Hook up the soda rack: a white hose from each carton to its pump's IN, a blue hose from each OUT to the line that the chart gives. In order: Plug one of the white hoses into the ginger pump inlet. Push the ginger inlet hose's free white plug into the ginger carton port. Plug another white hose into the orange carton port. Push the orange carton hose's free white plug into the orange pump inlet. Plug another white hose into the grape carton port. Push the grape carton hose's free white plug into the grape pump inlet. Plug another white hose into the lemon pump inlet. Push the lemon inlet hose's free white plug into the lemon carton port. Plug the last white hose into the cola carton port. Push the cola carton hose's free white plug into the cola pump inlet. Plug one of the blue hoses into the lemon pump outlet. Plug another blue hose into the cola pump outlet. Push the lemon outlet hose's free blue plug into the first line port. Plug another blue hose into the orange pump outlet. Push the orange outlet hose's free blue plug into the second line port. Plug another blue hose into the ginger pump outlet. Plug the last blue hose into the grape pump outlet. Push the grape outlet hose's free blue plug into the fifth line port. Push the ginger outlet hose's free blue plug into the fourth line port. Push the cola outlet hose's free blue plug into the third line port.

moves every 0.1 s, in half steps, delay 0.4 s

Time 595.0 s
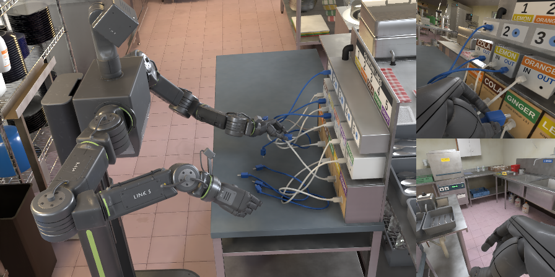C534 R509705483547571553575500433015t512520605i513559606m505536562r492533555l482532550e400676449 L549750618577556471462504407005t516473604i513450605m506462552r491464547l482464542e454734665

L555488492469470499500
L559490492471472500500
L565492494476476499500t500474488
L569492495482482500500
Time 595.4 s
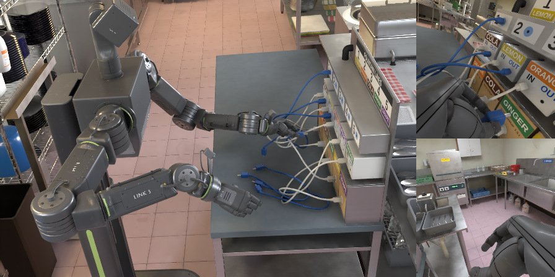C534 R509705483547571553575500433015t512520605i513559606m505536562r492533555l482532550e400676449 L559748617582551476479488403005t516473604i513450605m506462552r491464547l482464542e458739650

L569494495488488499500
L565496494t501473488i506528486
L554500496496496499500
L539500498
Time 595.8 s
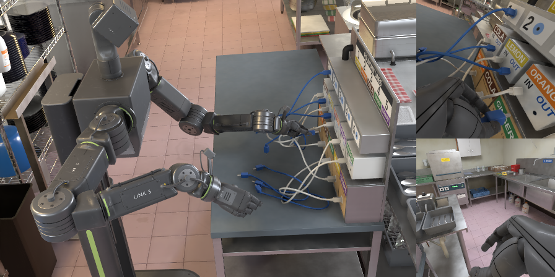C534 R509705483547571553575500433015t512520605i513559606m505536562r492533555l482532550e400676449 L569747616586548481493473404004t516473604i513450605m506462552r491464547l482464542e465737638

hold
hold
L502500502
hold
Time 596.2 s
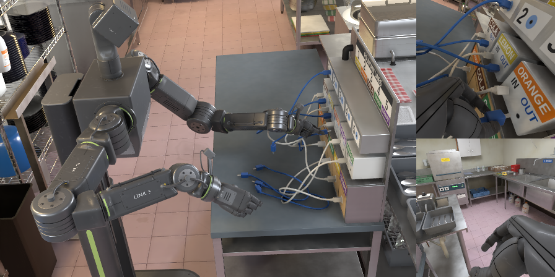C534 R509705483547571553575500433015t512520605i513559606m505536562r492533555l482532550e400676449 L579747615586547482498469405004t516473604i513450606m506462552r491464547l482464542e473731631

hold
hold
hold
hold
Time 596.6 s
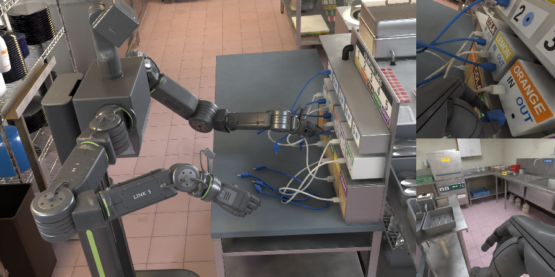C534 R509705483547571553575500433015t512520605i513559606m505536562r492533555l482532550e400676449 L581747615586547483498469405004t516473604i513450606m506462552r491464547l482464542e475729630

hold
hold
L501498504500504500500
L503500505500506500500
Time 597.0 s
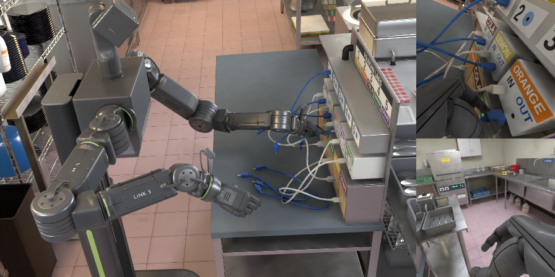C534 R509705483547571553575500433015t512520605i513559606m505536562r492533555l482532550e400676449 L582747615586547482498469405004t516473604i513450606m506462552r491464547l482464542e475729630

L503500505500508502500
L503500505500508502500
hold
hold
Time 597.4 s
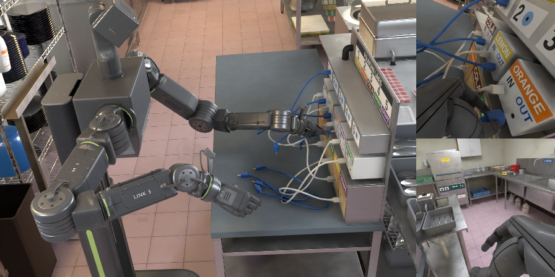C534 R509705483547571553575500433015t512520605i513559606m505536562r492533555l482532550e400676449 L582747615586547482497469405004t516473604i513450606m506462552r491464547l482464542e475729630

L500498502
hold
hold
hold
